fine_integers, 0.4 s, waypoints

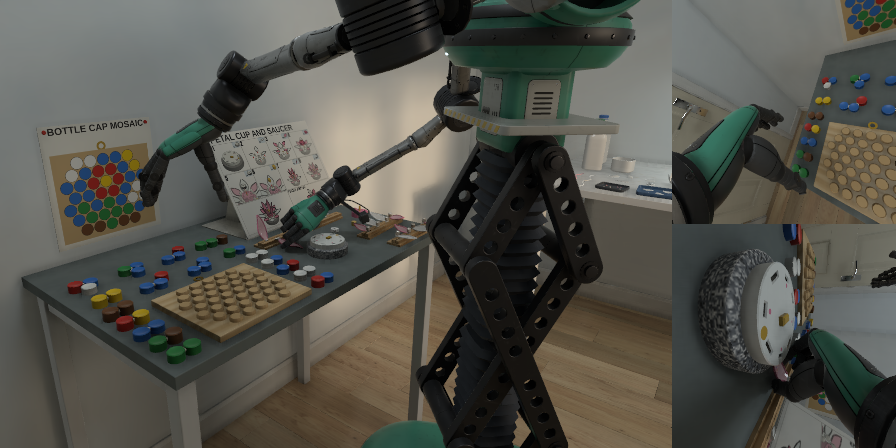R 379 -360 13, 64 -28 -72, 41 91 1, 14, tips 14 25 124, 15 65 125, 6 43 74, -10 41 66, -22 39 60. L 550 15 247, 0 0 -100, -100 0 0, 96, tips 15 12 123, 21 -106 124, 4 -106 125, -13 -107 122, -28 -104 102. Base. Camera 392 851 476, -11 -94 -32, -99 11 1
37907,-36028,1310,5104,23216,-1888,1387,1448,2529,12443,1536,6494,12541,615,4337,7396,-983,4062,6577,-2166,3886,5969,54992,1468,24650,22221,-22202,-14,9600,1511,1200,12309,2107,-10568,12423,401,-10623,12529,-1250,-10687,12155,-2812,-10440,10220,0,0,0

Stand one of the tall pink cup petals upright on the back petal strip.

37914,-36031,1307,5104,23220,-1880,0,1549,3039,12348,1534,6053,12458,616,4342,7092,-982,4061,6268,-2066,3936,5819,54997,1469,24647,22226,-22197,-18,9600,1511,1200,12309,2107,-10568,12422,401,-10623,12529,-1250,-10687,12155,-2812,-10440,10220,11,-15,1
